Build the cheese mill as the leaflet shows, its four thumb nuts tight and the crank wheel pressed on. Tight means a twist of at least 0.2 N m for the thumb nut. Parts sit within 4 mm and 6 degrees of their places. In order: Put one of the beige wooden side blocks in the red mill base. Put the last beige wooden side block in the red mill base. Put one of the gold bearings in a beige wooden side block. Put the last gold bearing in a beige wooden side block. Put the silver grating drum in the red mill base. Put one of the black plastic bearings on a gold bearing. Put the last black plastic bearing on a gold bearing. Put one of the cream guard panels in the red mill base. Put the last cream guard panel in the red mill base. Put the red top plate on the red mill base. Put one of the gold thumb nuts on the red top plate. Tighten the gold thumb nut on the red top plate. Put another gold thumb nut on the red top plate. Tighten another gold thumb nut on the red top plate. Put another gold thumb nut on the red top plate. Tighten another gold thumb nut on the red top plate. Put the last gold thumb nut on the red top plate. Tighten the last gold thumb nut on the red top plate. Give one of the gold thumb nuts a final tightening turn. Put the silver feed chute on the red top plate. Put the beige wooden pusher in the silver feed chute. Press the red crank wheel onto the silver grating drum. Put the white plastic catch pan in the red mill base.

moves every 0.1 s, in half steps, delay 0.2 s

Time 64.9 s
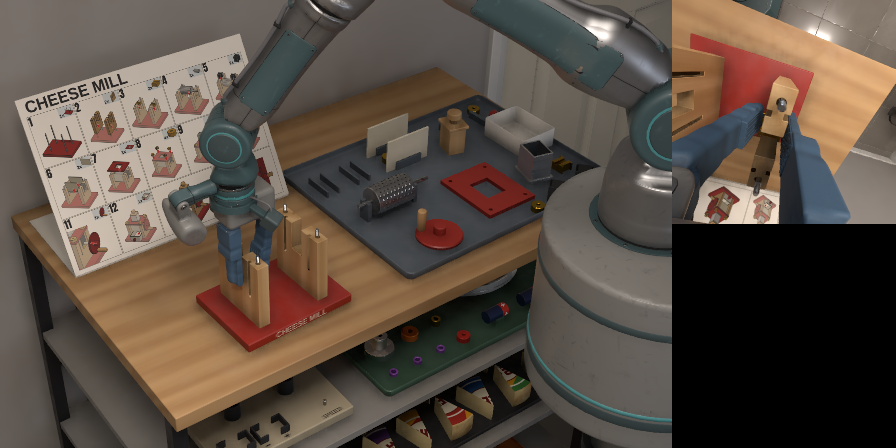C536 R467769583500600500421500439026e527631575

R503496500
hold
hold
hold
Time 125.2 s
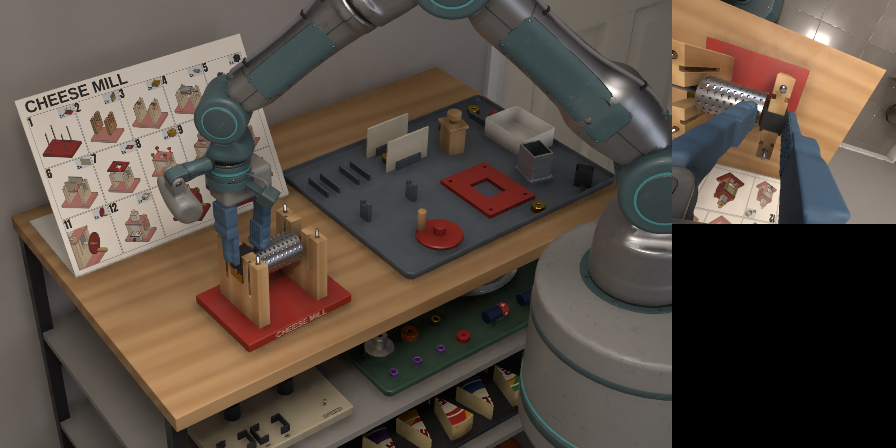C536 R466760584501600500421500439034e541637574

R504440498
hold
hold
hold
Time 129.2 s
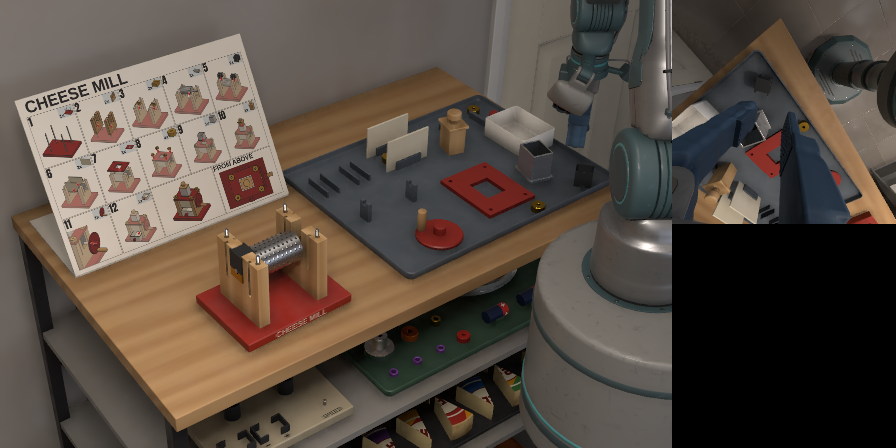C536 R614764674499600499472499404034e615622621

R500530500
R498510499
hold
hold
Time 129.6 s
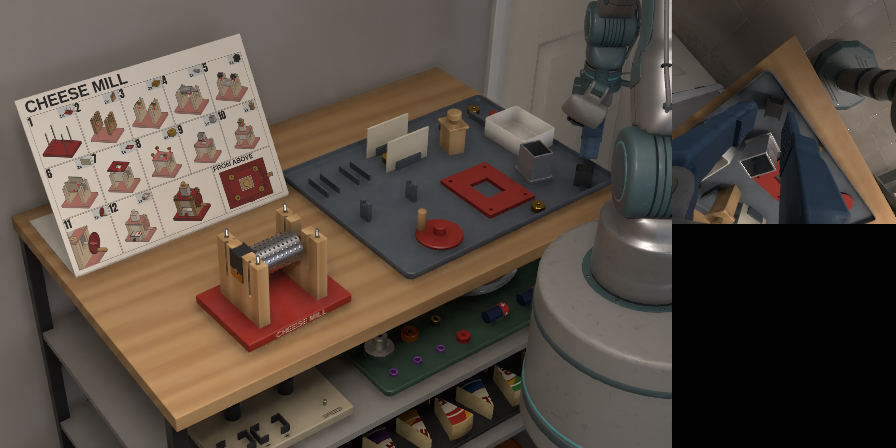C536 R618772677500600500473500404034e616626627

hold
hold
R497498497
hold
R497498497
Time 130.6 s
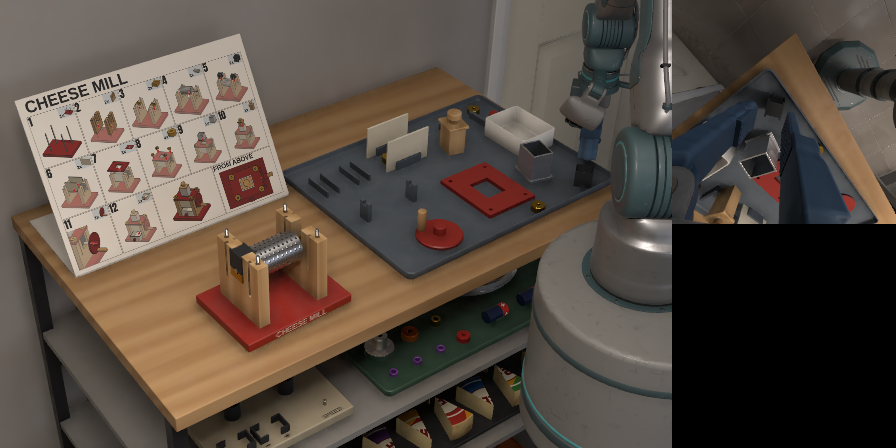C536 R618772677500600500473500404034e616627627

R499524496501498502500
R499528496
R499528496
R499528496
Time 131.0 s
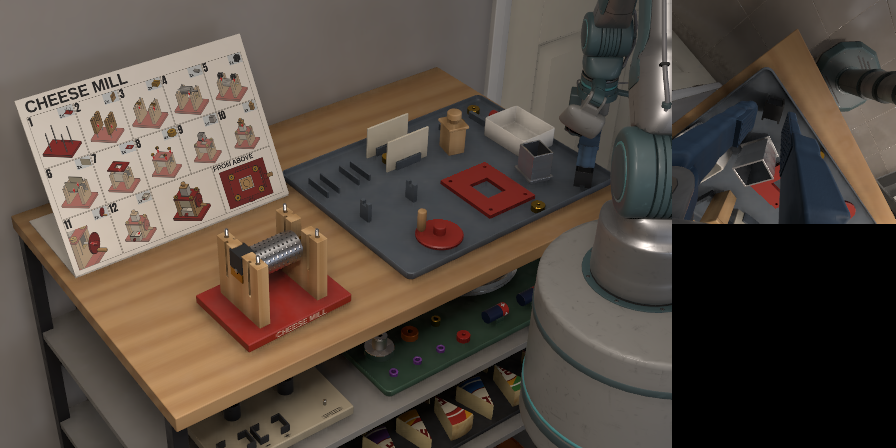C536 R617778676499600500475500403034e616630631

R499526498
R501520502
R501512504
R502506501
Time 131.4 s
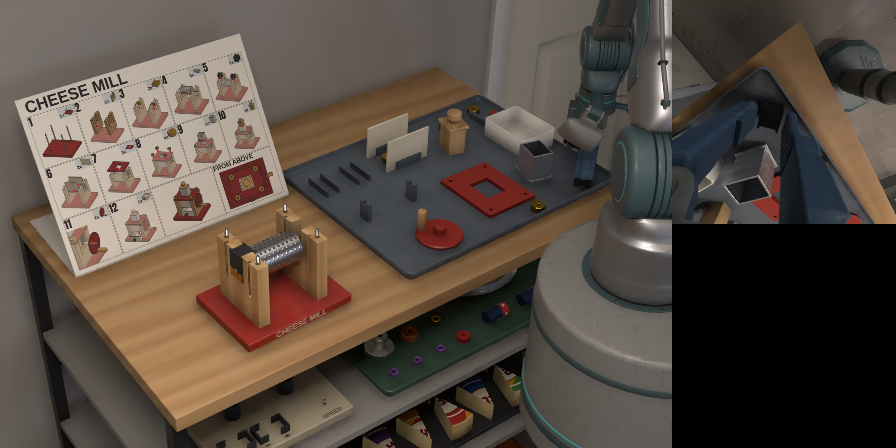C536 R617784677499600500475500403034e617633635

hold
hold
R499496496500500500494
hold
hold
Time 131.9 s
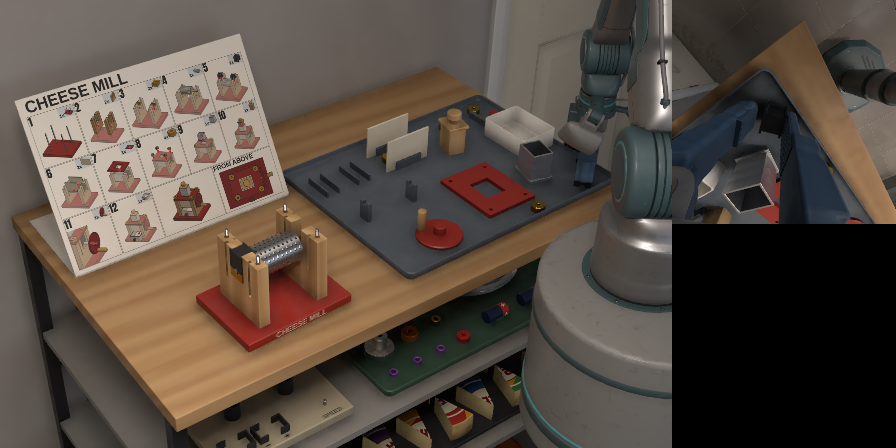C536 R618785677499600500475500403034e617634636

hold
R499498498500500500472
hold
hold
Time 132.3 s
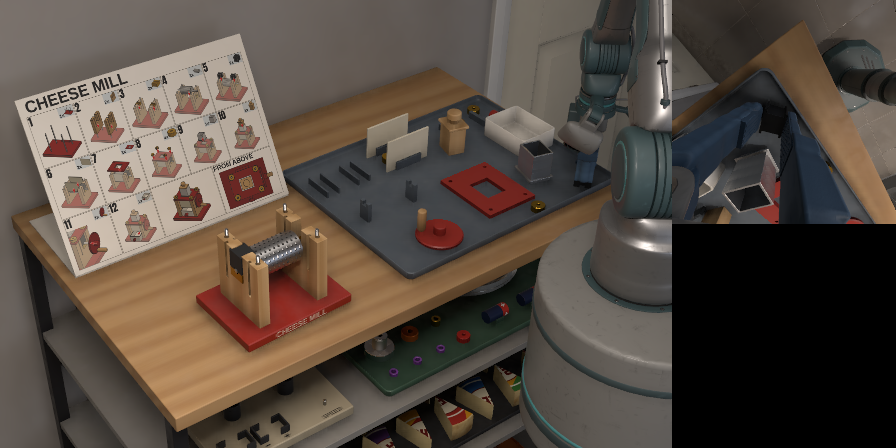C536 R618785677499600500475500403026e617634636

hold
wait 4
R499478498
R499456496
R494430493
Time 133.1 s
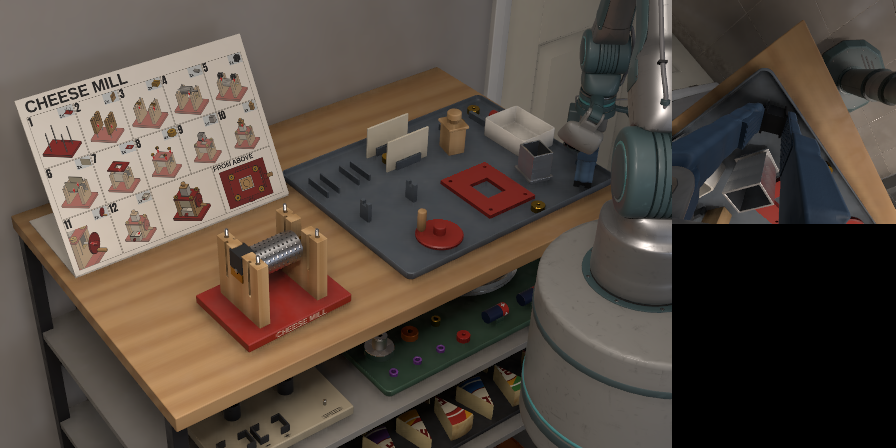C536 R618783677499600500475499403026e617634635

R484416488
R468422479499504498500
R451442469499506498500
R433464460500510500500
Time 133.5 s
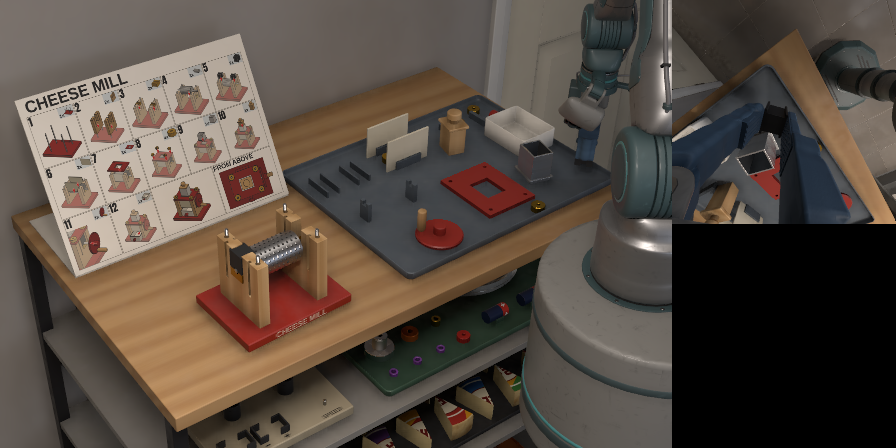C536 R615768675500600500474500404026e614624623

R422476453501512502500
R418482450499514502500
R415484448498514501500
R416484450498516501500
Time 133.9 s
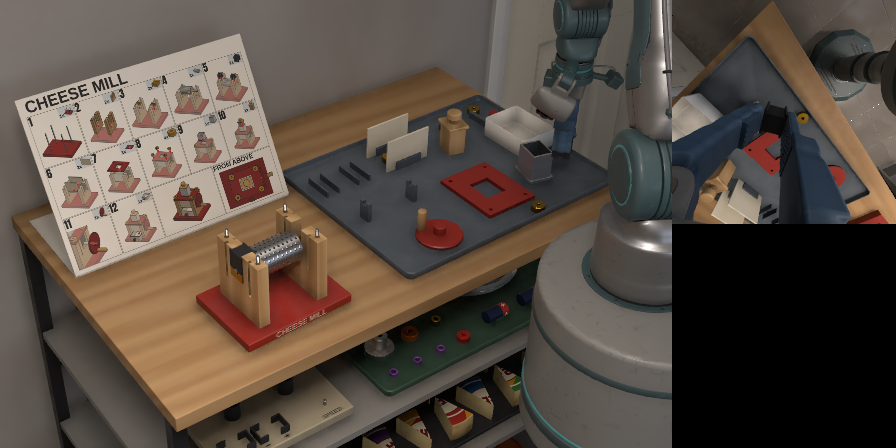C536 R599763666500600500466501406026e607618615

R416484451501516502500
R418484455499514503500
R418486456499514503500
R418486455499514503500
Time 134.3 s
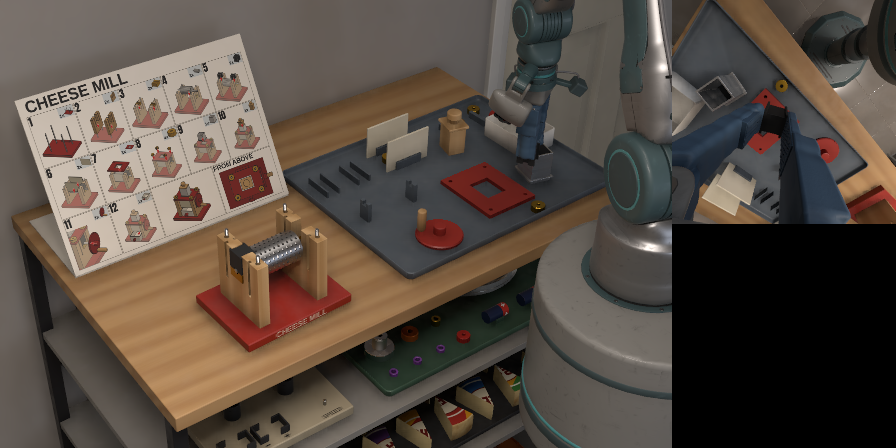C536 R582760657501600500456501410026e599616607

R416486451499514503500
R417486450499514503500
R418484451498514501500
R420484451498514501500
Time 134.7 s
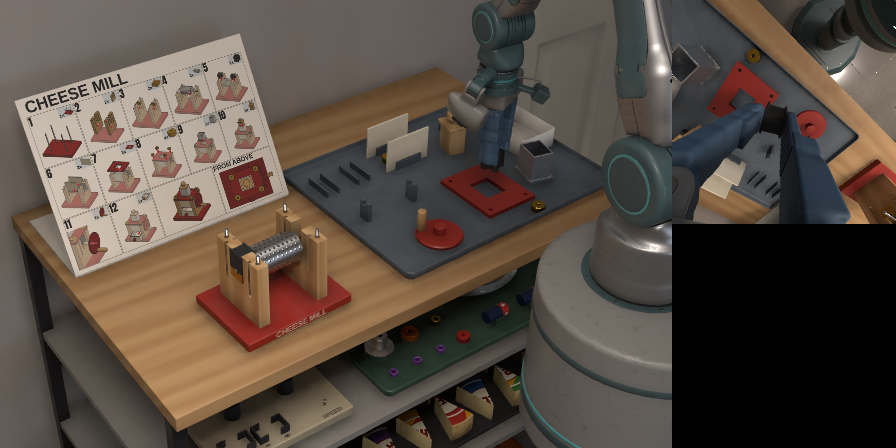C536 R565757647501600500447501415026e592614601

R418482451499514503500
R416484453499516503500
R417484454498516501500
R417484456498514501500
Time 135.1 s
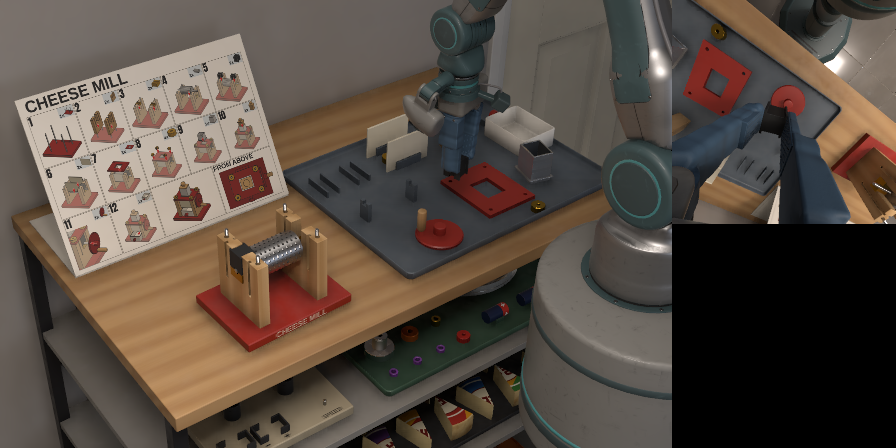C536 R548754638501600501438501421026e586614595

R419482456500514503500
R420482453500514503500
R419484453499514501500
R419486453499514501500
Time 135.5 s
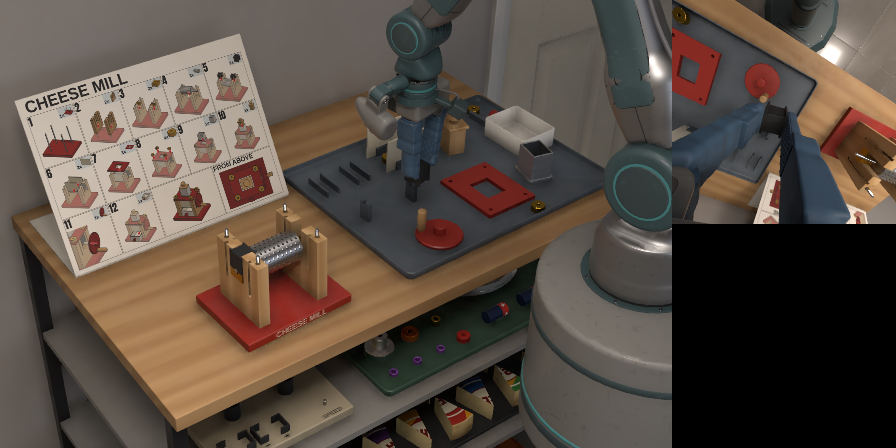C536 R531751628501600501430501428026e580614590

R420488455499514501500
R419486455499514501500
R419484452499514501500
R422486447
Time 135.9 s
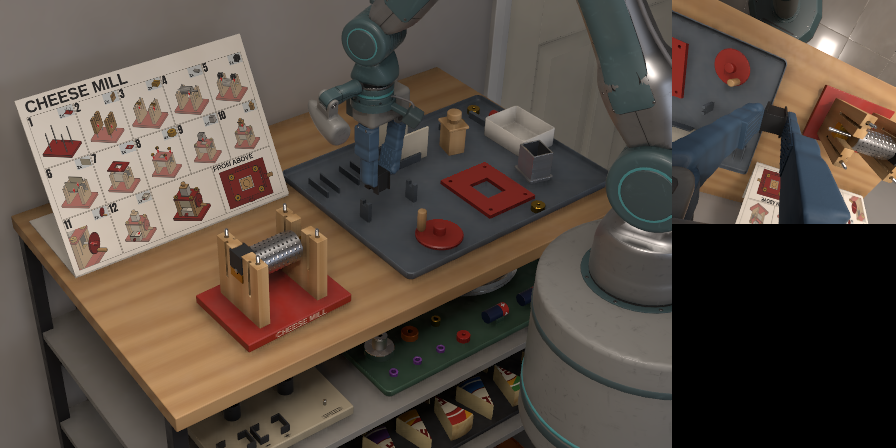C536 R514748619501600500423501436026e572616587

R423490443
R422492444
R425496446
R441502459
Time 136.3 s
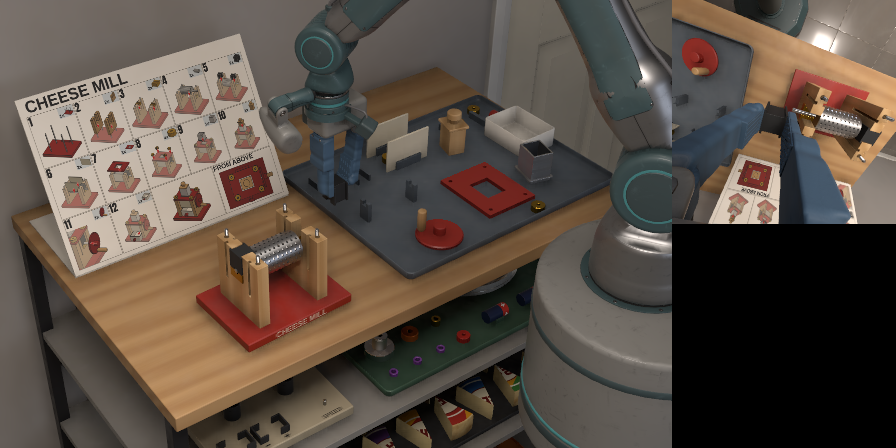C536 R497746608501600500421501439026e564620582

R461508472
R483506486
hold
hold
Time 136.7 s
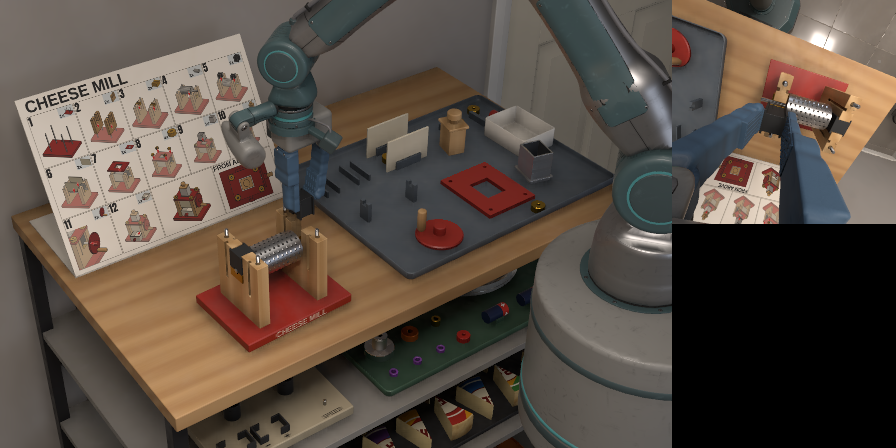C536 R487748601501600500421501439026e558623580

hold
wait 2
R504498501
R507498501
hold
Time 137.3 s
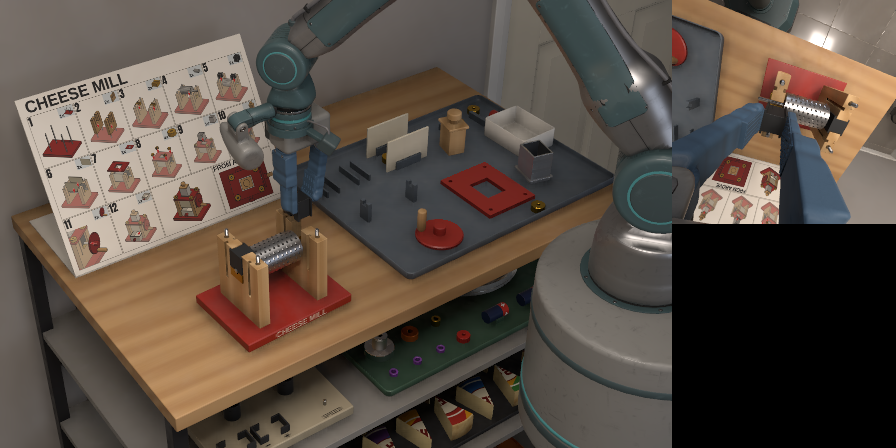C536 R487748601501600500421500439026e558623580

hold
R503496500
hold
R503498500
R503500500
R503504500
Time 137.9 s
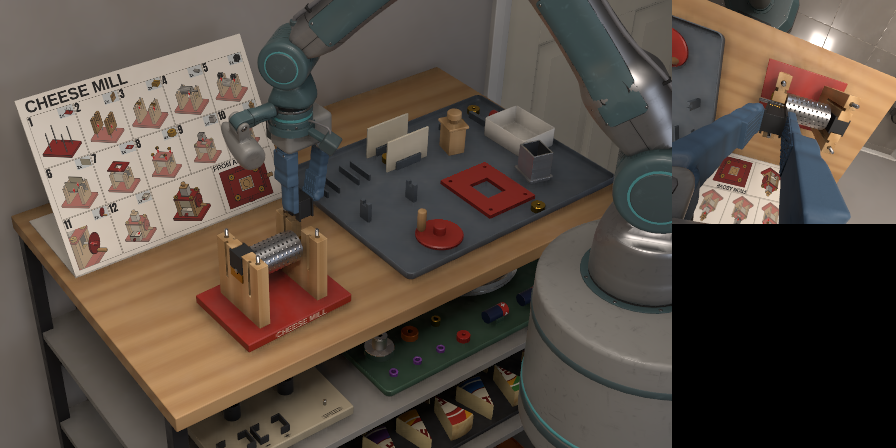C536 R488748601501600500421500439026e558623580

R501506498
R501508498
R504510498
R506508499
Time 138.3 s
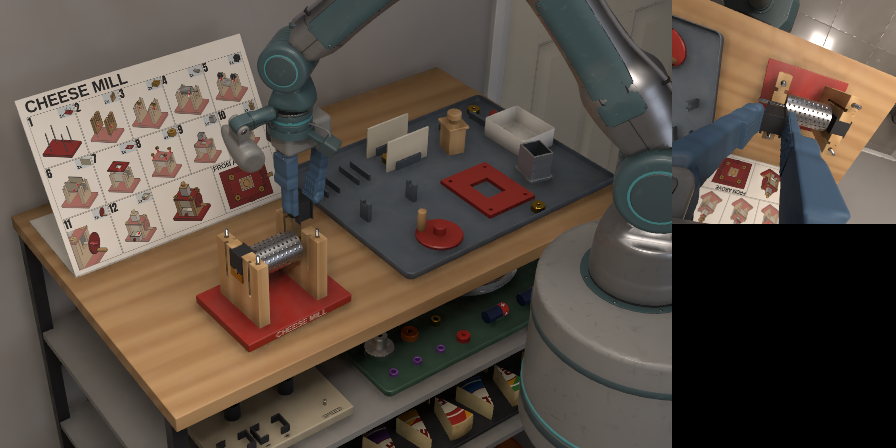C536 R487750601501600500421500439026e557624581

R503506500
hold
R501500498
R503498500
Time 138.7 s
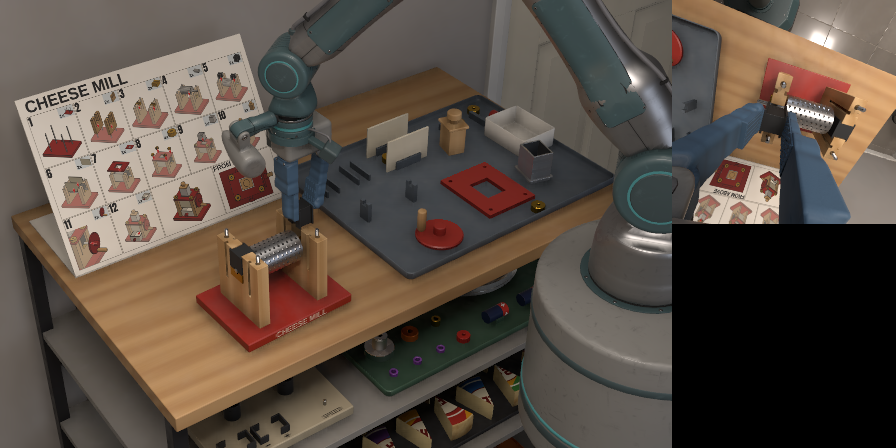C536 R488752601501600500421500439026e556624581

hold
hold
R504500498
R506502499
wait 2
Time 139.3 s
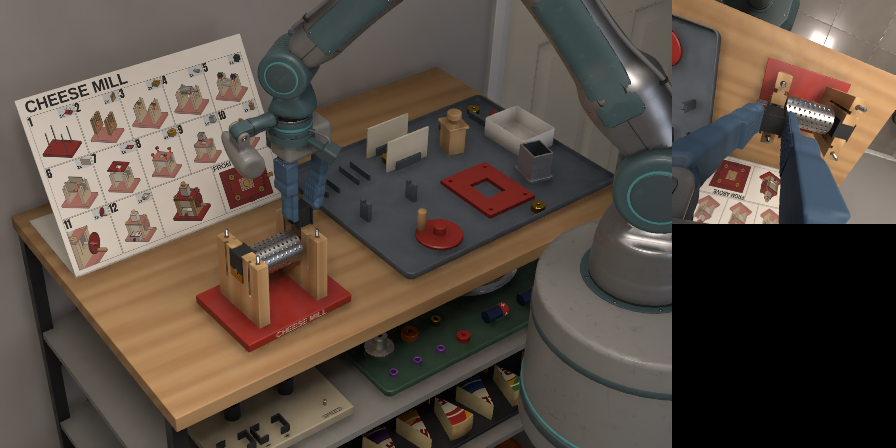C536 R488752601501600500421500439026e556625581

hold
R503498500
R503502500
R504504498
R504504498
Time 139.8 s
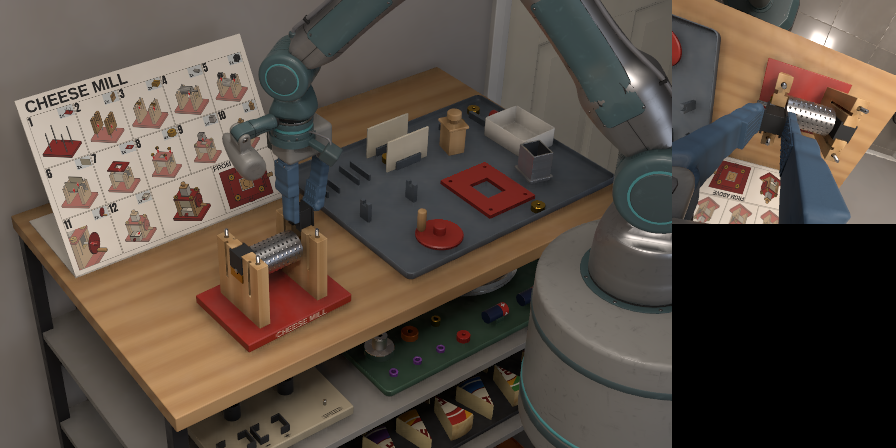C536 R488753601501600500421500439026e556625581

R504504498
R503506500
R503508500
R503508500
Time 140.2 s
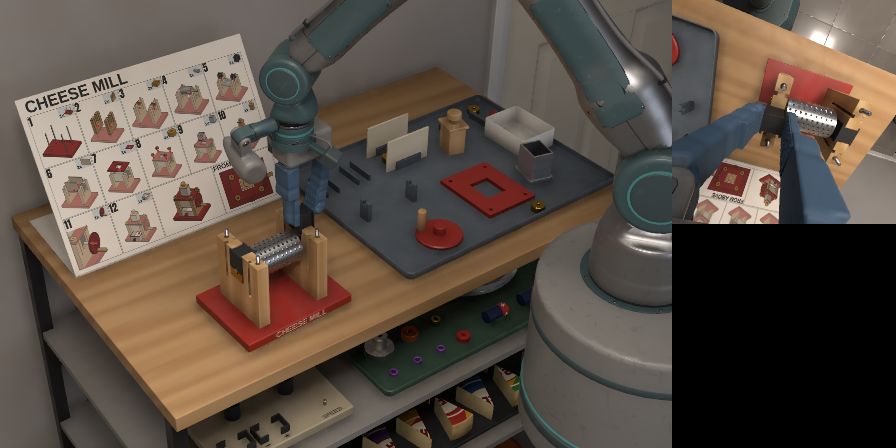C536 R488755601500600500421500439026e555625581

R503508500
R504508498
R504508498
R503506500
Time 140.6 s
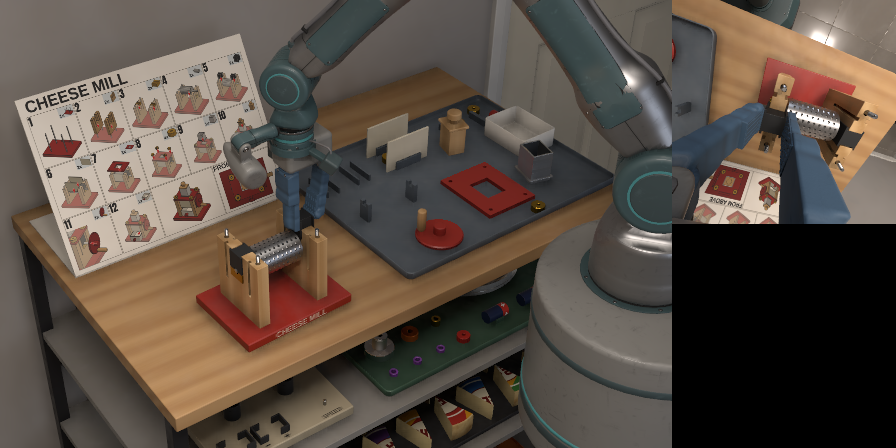C536 R488757601501600500421500439026e554626582

R503504500
R503502500
R503500500
hold
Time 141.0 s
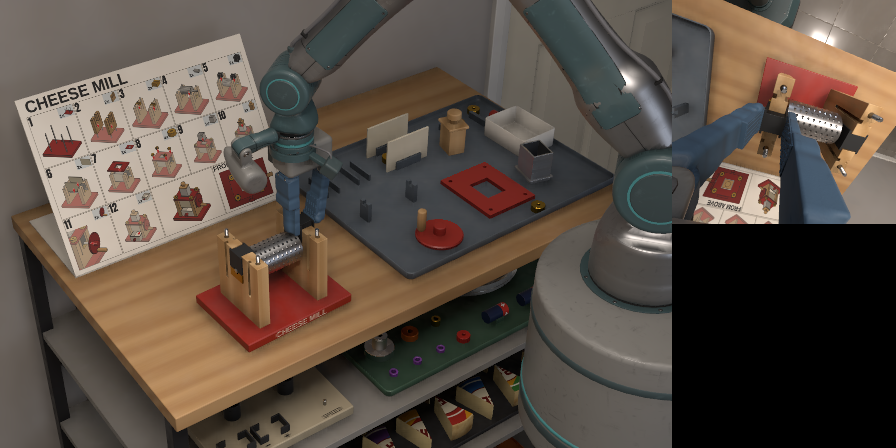C536 R488758601501600500421500439026e553627582

R503498500
hold
hold
R503498500500500500515
R503498500500500500506
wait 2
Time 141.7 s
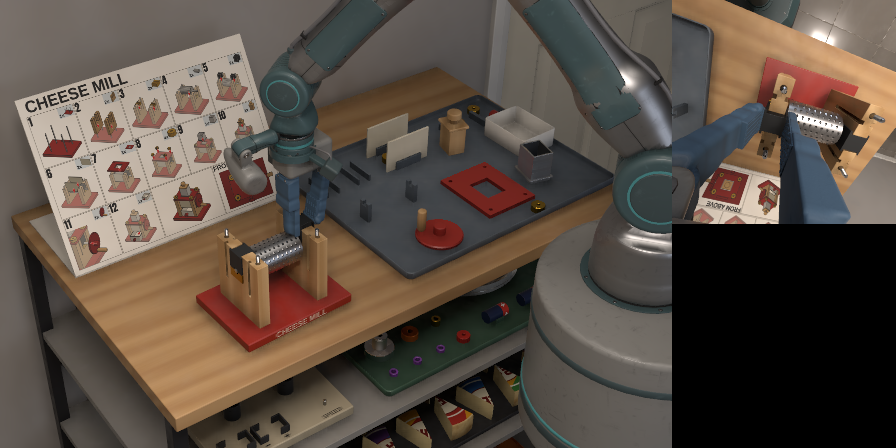C536 R488759601501600500421500439030e553627582

R501494498
R500492497
R500476497
R500452497
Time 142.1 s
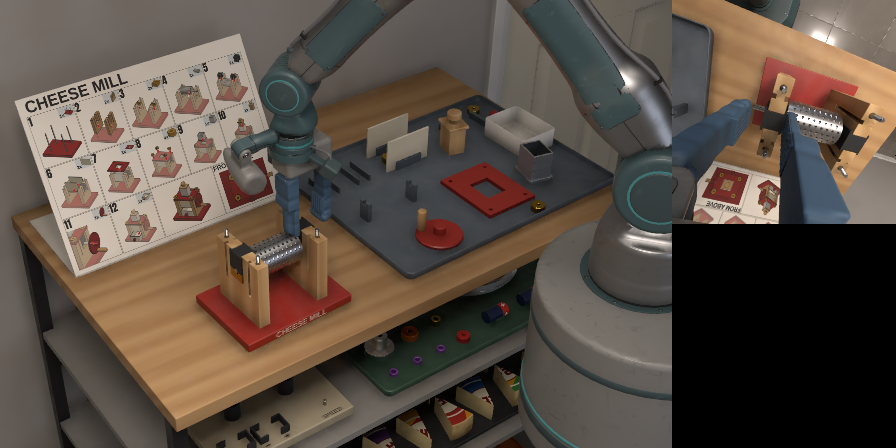C536 R488758601501600500421500439033e553627582

R501446498
R504468498
hold
hold
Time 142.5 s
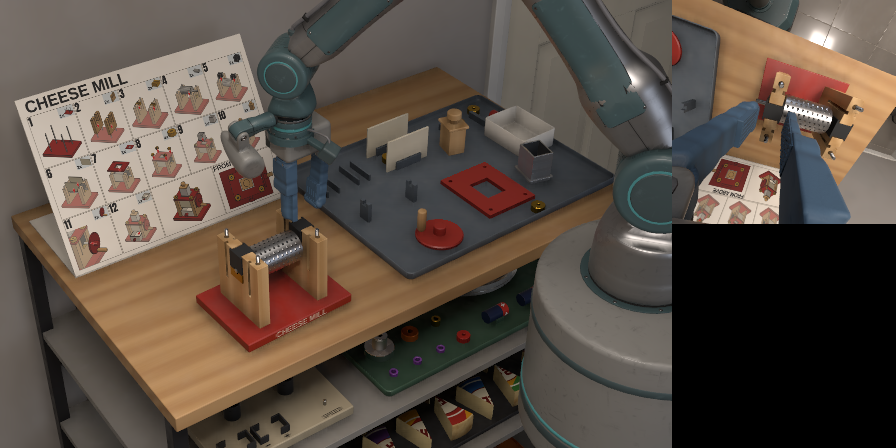C536 R488750601500600500421500439032e557624580

hold
R510494510500492500483
R520490520502484501500
R530488532500476503500
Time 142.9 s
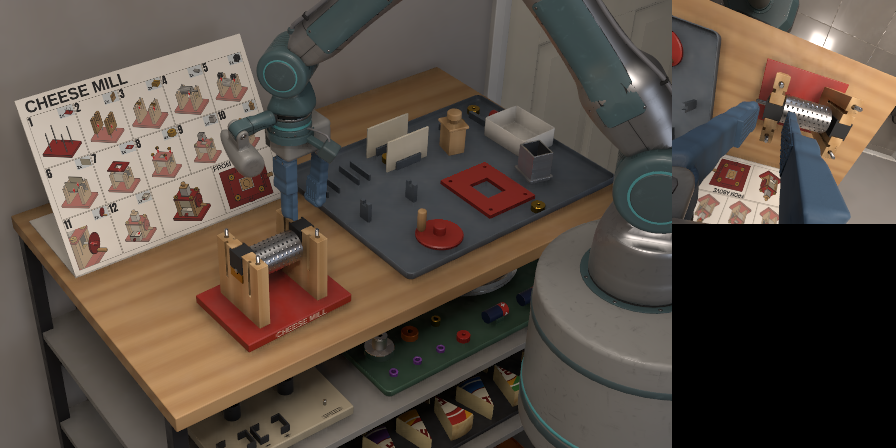C536 R488751601501600500422501437032e557624581

R538488539499468502500
R542490549500464500500
R544494557501464499500
R544500567502464499500
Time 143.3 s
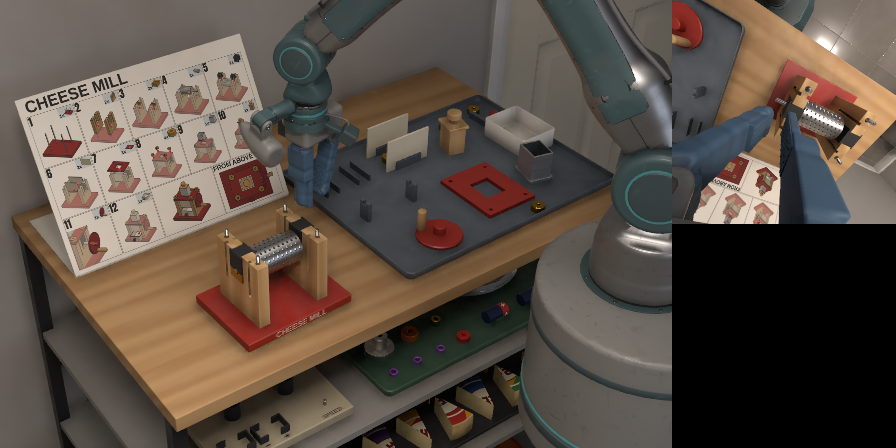C536 R494749609500600500437499422015e562621584

R546506576500464500500
R546508580500464500500
R546508580500464500500
R546508578502464499500
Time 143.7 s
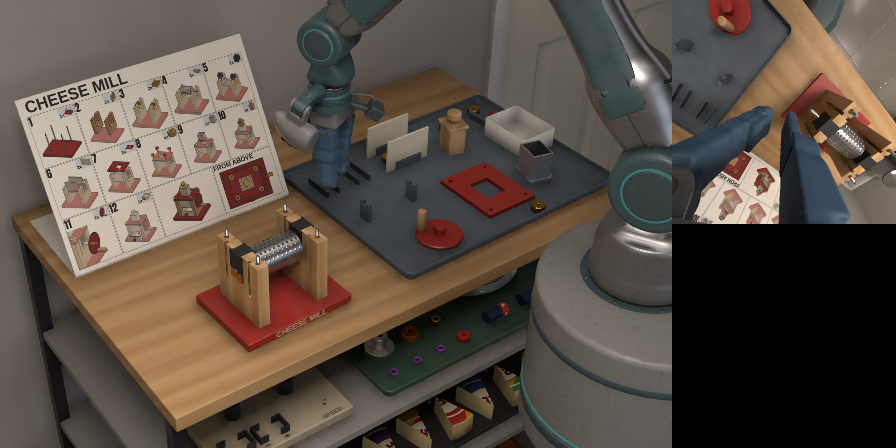C536 R503750625500600499460499408015e565621591

R546508579502464499500
R546506580502464499500
R546506580502464500500
R545506580502464500500
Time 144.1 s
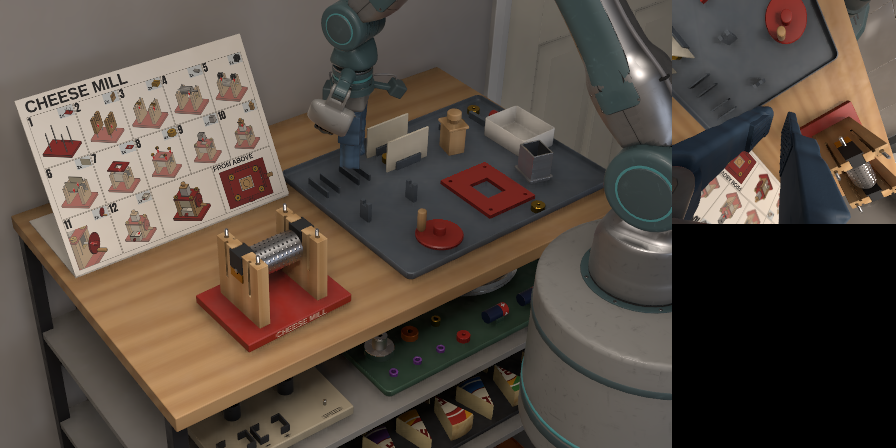C536 R512752641500600499485499401015e568623599

R545506580502464500500
R546508581502464500500
R544508580502464500500
R541508579500464498500
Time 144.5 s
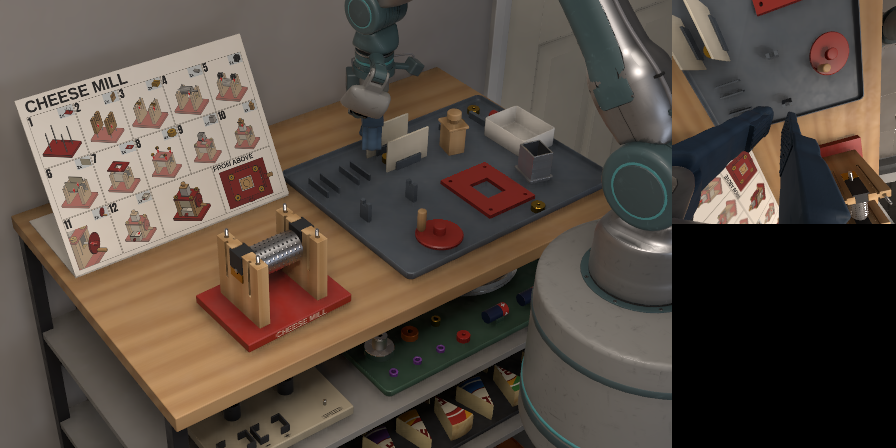C536 R521754658499600500511500401015e571625608

R540506580502464498500
R542510579502464500500
R544510579502464501500
R544510580500464500500
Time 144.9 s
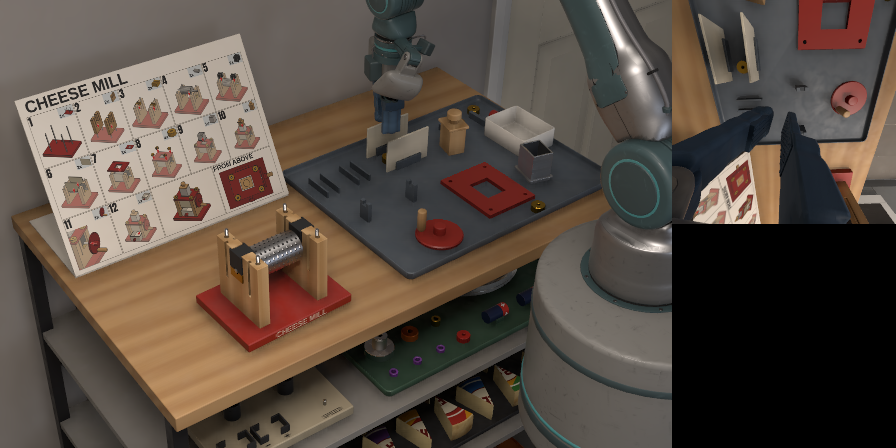C536 R530756675500600499537500407015e574630617

R540512579501466498500
R531530568503476499500
R522548552503486499500
R512552525
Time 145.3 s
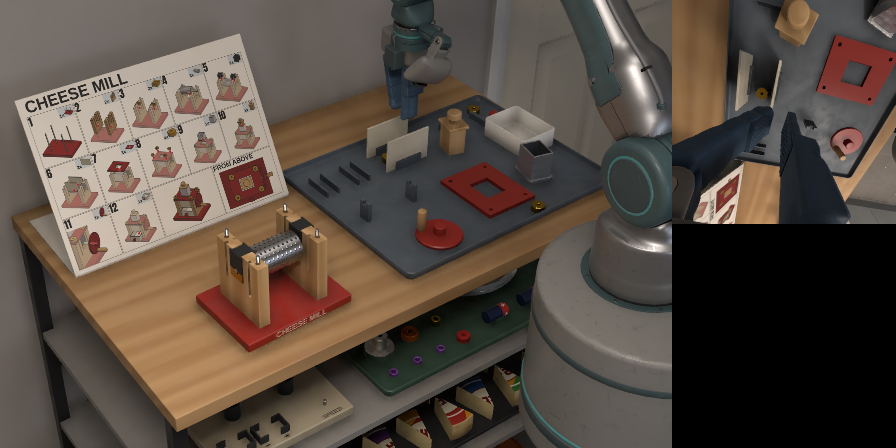C536 R538760692500600499557499418015e576637628

R504542505
R501522496
R500506497
hold
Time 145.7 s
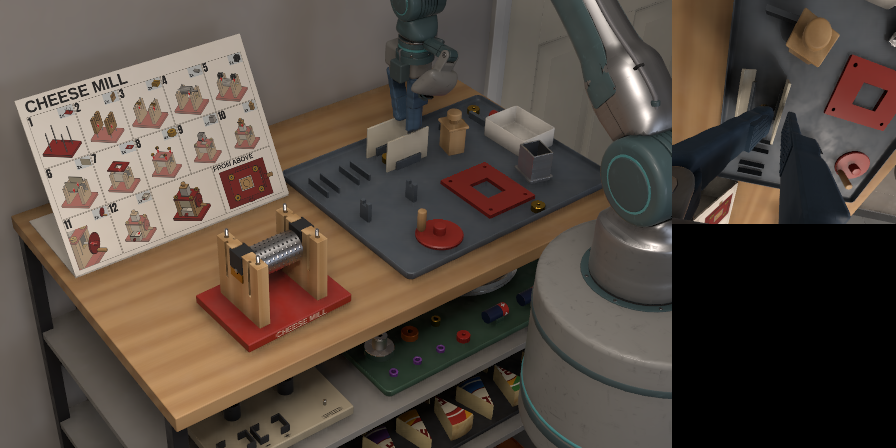C536 R539769695500600499559499419015e575642632

hold
hold
hold
R498498496
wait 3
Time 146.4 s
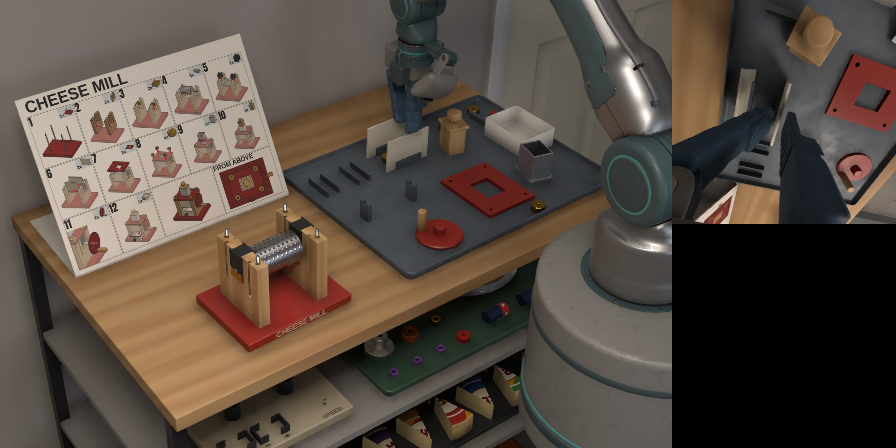C536 R539770695500600500559500419015e575642632

R500502497
R498506499
R498514499
R497518498
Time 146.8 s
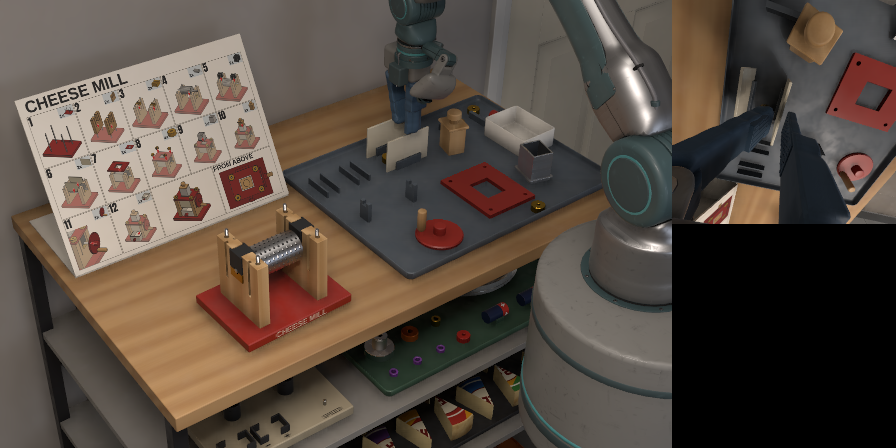C536 R538770695500600500559500419015e574643633

R497520498
R498518499
R500520500
R501520498
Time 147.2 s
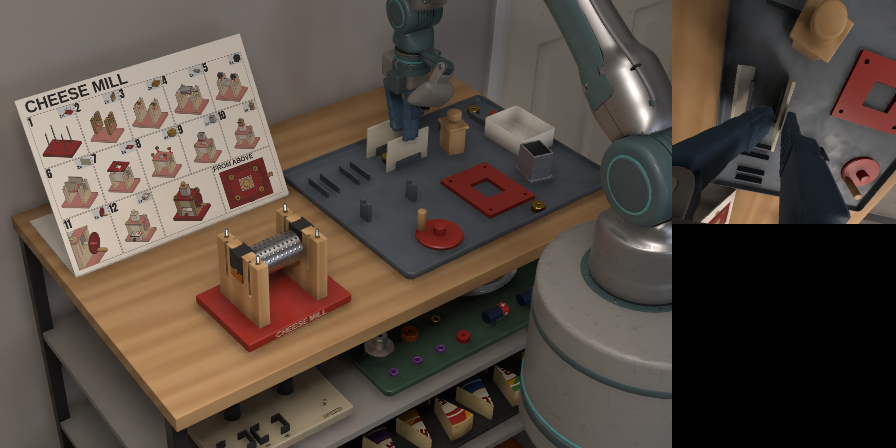C536 R538775695500600500559500419015e573646634

R500516500
R499510502
hold
hold
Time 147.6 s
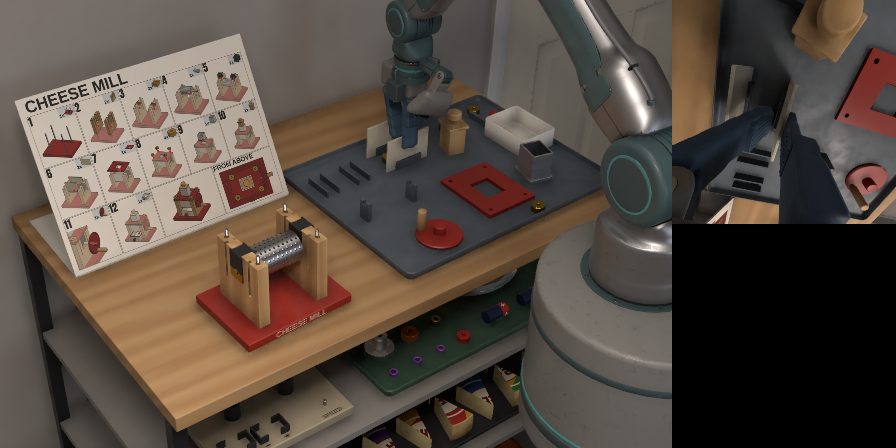C536 R537779696500600500559500419015e572648636

hold
R501498498500500500493
hold
hold
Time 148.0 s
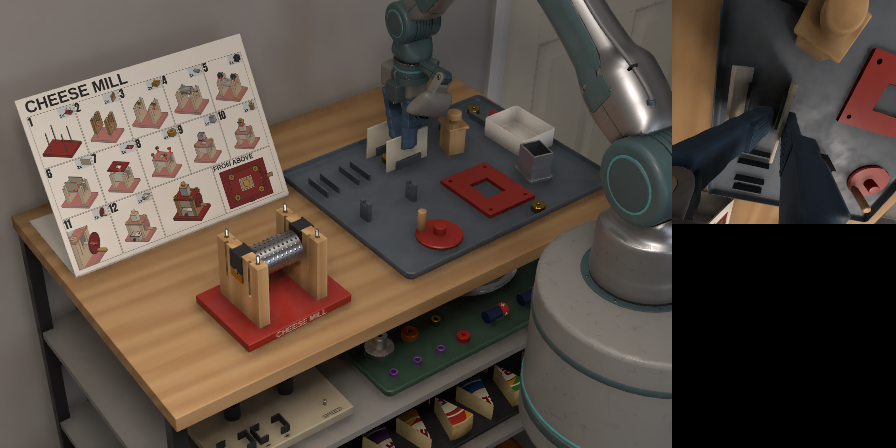C536 R537779696500600500559500419012e572648636

hold
R501496498500500500493
hold
hold
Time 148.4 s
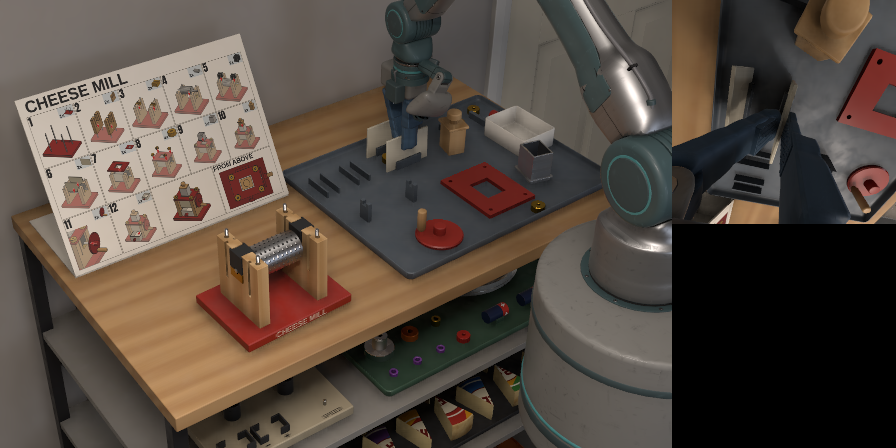C536 R538779696500600500559499419003e572648636

hold
R500498497502500501500
hold
hold
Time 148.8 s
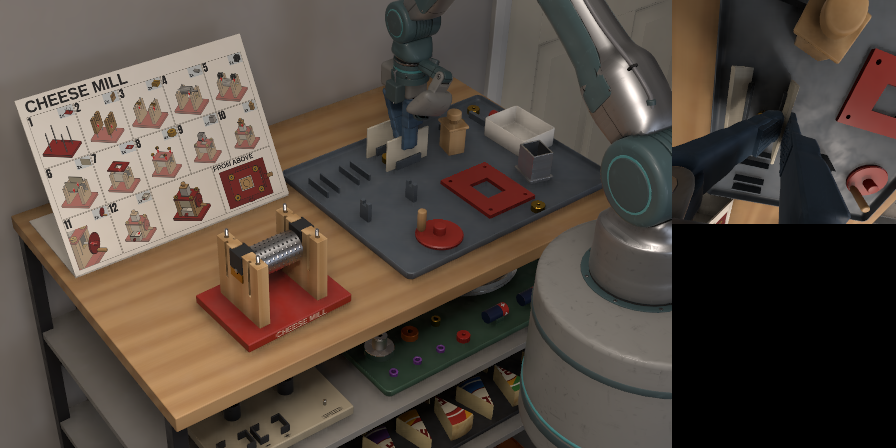C536 R538779696500600500559499419003e572648636

R500496500
hold
hold
R501478498
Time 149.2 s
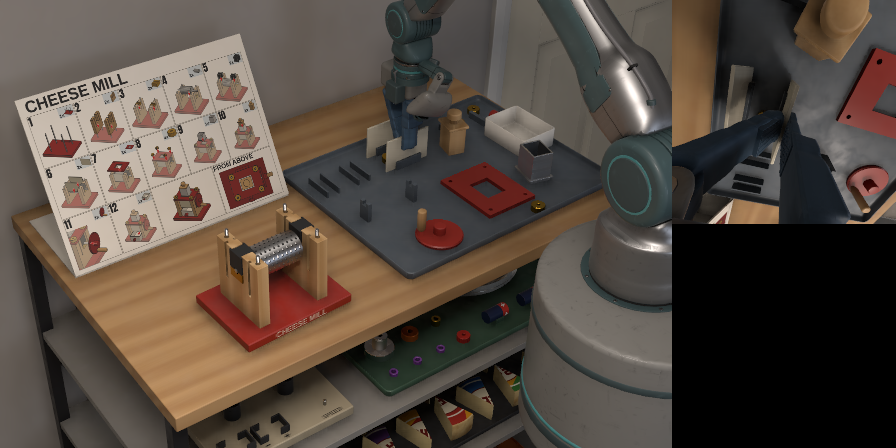C536 R537779696500600500559499420003e572648636

R501456496
R501432486
R503418472
R503416462
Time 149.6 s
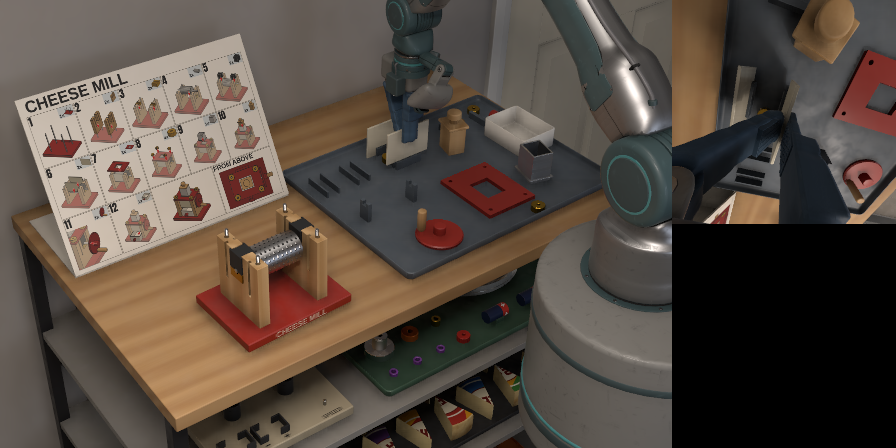C536 R538772695500600500559500419003e574643633

R498428452
R489450437
R480466423
R476474415
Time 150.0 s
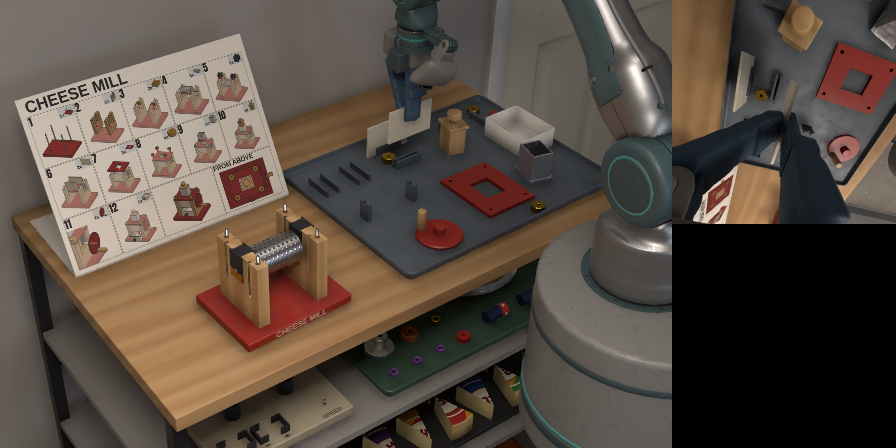C536 R537757685500600501559501419003e577632623

R476474415
R476474415497498500500
R474474414
R473474412
